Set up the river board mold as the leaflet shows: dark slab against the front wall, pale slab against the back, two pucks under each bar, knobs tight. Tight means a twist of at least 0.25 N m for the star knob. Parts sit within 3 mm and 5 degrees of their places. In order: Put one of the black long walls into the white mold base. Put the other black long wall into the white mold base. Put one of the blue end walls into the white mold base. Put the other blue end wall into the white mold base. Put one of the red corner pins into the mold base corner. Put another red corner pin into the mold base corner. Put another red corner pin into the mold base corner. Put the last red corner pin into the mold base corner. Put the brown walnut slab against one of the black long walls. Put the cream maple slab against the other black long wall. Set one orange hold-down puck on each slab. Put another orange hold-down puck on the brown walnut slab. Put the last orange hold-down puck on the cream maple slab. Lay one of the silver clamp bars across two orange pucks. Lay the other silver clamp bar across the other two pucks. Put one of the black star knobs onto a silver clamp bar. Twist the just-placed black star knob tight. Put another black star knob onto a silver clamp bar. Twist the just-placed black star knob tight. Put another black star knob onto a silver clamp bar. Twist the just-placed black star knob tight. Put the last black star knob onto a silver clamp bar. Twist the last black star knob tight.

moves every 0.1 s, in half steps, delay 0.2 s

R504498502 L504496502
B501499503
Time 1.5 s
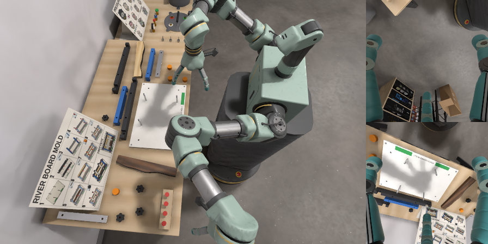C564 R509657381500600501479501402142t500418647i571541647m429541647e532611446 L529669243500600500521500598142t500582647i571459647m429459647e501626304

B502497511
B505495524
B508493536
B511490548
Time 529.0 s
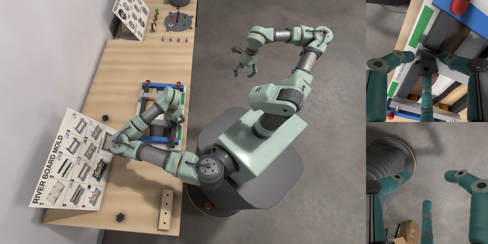C564 R583705429499600500591501541064t500460647i535520647m465520646e654650428 L486723360501600500441500419043t500529646i526485646m475485647e439678311

Lt500495500i496503500m505503500
Lt500495500i496503500m501500500
Lt500494498i492505497m509505496
Lt500482491i477513487m524514486
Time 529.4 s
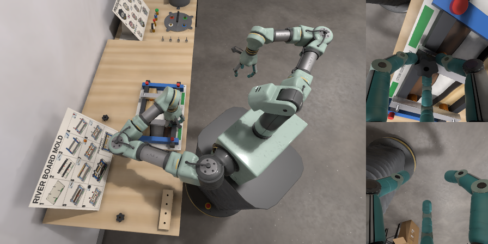C564 R583705430499600500591501541064t500460647i535520647m465520646e654650428 L486723360501600500441500419034t500524647i522487647m479488647e439678311

Lt500477487i472516481m530518480
Lt500478488i473516482m528517481
Lt500479489i473515483
Lm527517482
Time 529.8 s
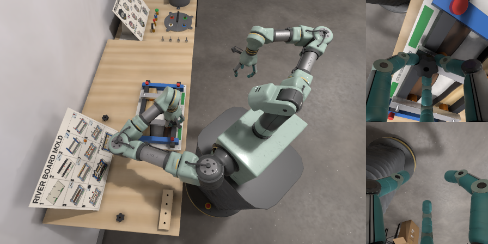C564 R583705430499600500591501541064t500460647i535520647m465520646e654650428 L486723360501600500441500419028t500521646i520488646m481488646e439678311

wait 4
L501496498
hold
hold
L501494498500506500500
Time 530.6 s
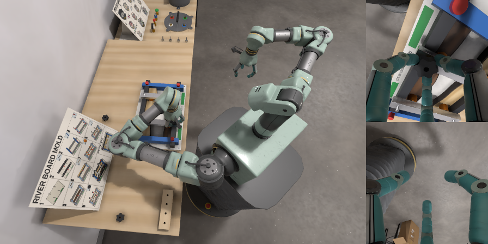C564 R583705429499600500591501541064t500460647i535520647m465520646e654650428 L486723360500600500441500419028t500521646i520488646m481489646e439678311

L501496498500528500500
L501496498500554500500
L501496498500572500500
L501496498500580500500t500476486i472518480m532516478
L501496498500582500500t500479489i475516484m529514482
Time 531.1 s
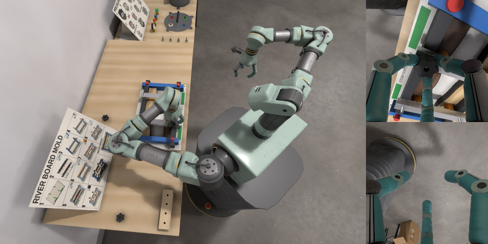C564 R583705429499600500591501541064t500460647i535520647m465520646e654650428 L486723360500600500435500424028t500521646i519488646m480490646e438677311

L501496498501582498500
L501496498501582498500t500478488i474517482m531515480
L501496498500582500500t500479489i475517484m529514482
L501498498500582500500t500478488i474518482m531515480
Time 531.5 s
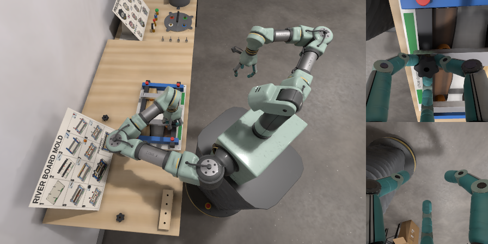C564 R583705429499600500591501541064t500460647i535520647m465520646e654650428 L486723360500600499406500466028t500521646i519488646m480490646e438673311

L502498496500582500500t500479489i475517484m529514482
L502498496500582500500
L500498496500582500500
L500498496500582500500
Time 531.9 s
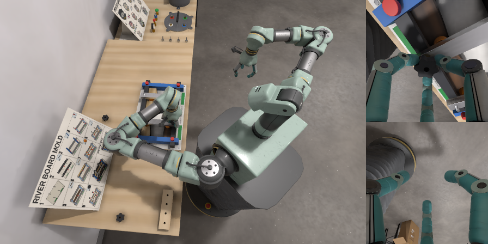C564 R583705429499600500591501541064t500460647i535520647m465520646e654650428 L486723360500600499401500512028t500521646i519488646m480490646e437668310

L500498496500582500500
L500498496500582500500
L500498496500582500500
L500498496500582500500i476517484
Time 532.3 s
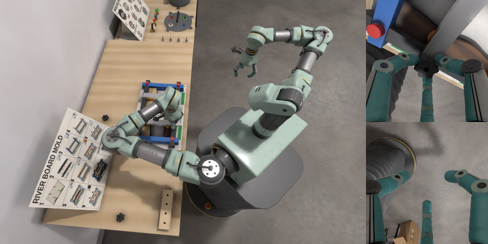C564 R583705430499600500591501541064t500460647i535520647m465520646e654650428 L486723361500600499414500551028t500521646i519488646m480490646e437664310

L500498496500582500500t500476487i472519481m533515479
L500498496500582500500t500473484i469520477m536517475
L500498496500582500500t500471482i466522473m538519471
L500498496500580500500
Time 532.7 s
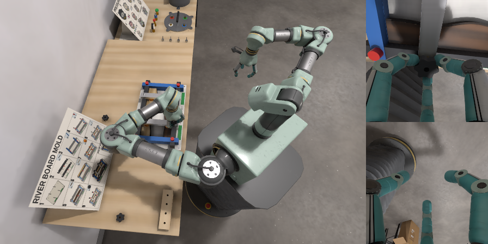C564 R583705430499600500591501541064t500460647i535520647m465520646e654650428 L486723361500600500451500587028t500521646i519488646m480489646e437660310

L500498496500580500500
L500498496500582500500
L500498496500582500500
L498498495500582500500
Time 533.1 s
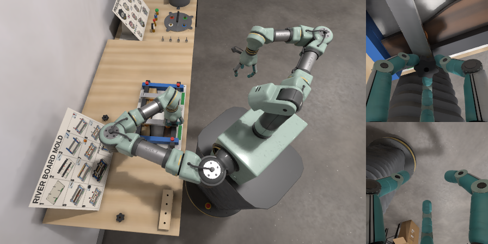C564 R583705430499600500591501541064t500460647i535520647m465520646e654650428 L486723361500600500496500600027t500521645i519488645m481489646e437657311

L498500495500582500500
L498500495500582500500
L497500496500582500500
L497500496500582500500
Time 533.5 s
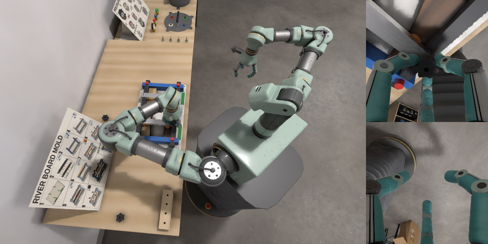C564 R583705430499600500591501541064t500460647i535520647m465520646e654650428 L486723361500600500542500591027t500521645i519488645m481489646e437653311

L497498496500582500500
L497498496500582500500
L497500496500582500500
L497500496500580500500
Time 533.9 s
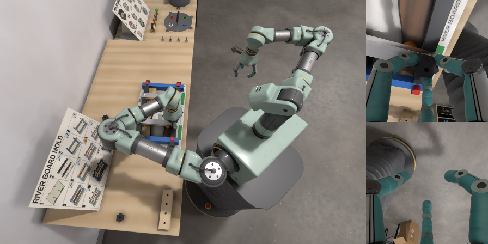C564 R583705429499600500591501541064t500460647i535520647m465520646e654650428 L486723361500600500579500562027t500521645i519488645m481489646e438650311

L497500496502580501500
L497498496502582501500
L497498496500582500500
L497498496500582500500
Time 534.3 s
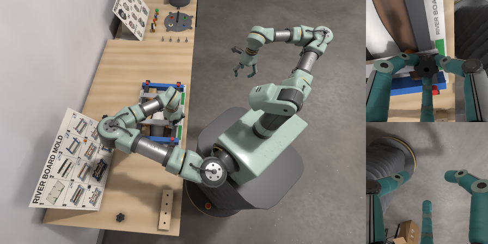C564 R583705429499600500591501541064t500460647i535520647m465520646e654650428 L487723360500600500598500520027t500521645i519488645m481489646e439647312

L498500499500582500500
L498500499500582500500m538518471
L498500499500582500500
L498498499500582500500
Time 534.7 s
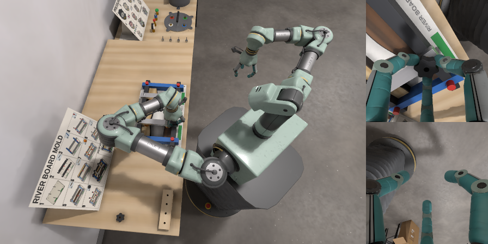C564 R583705430499600500591501541064t500460647i535520647m465520646e654650428 L487723360500600500596500473027t500521645i519488645m481489646e439644312

L498498499500582500500
L498498499500582500500
L498500499502582501500
L498498499503582499500i467523473
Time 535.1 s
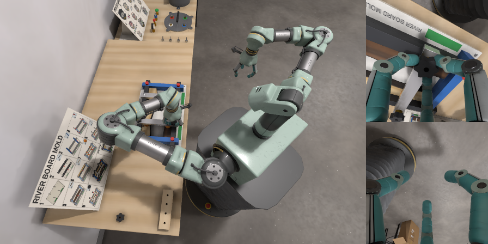C564 R583705429499600500591501541064t500460647i535520647m465520646e654650428 L486723360500600500574500433027t500521645i519488645m481489646e440641313

L498498499501576498500
L499498497500490500500
Lt499471483i468525474m540516471
hold
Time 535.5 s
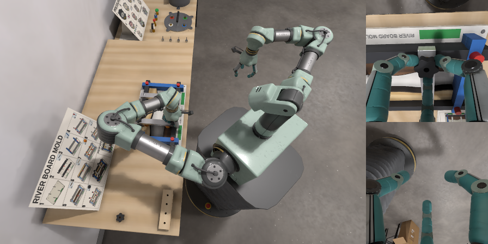C564 R583705429499600500591501541064t500460647i535520647m465520646e654650428 L486723360500600500536500407027t500520645i518487645m480491646e441638313

hold
Lt499471482i465521472m536519472
hold
L503498499500506500500
